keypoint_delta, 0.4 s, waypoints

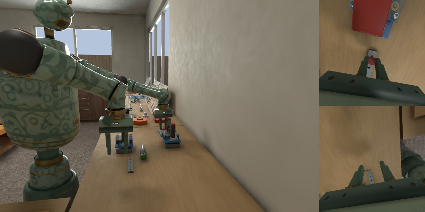R -146 289 638, 0 100 0, -99 0 -15, 45. L 27 377 1181, 0 100 0, -99 0 -15, 21. Base. Camera 1216, 0 20 98, 100 -1 0

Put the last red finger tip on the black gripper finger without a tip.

R500499500500500500500500499 L457411447509499500487499497 B500500500
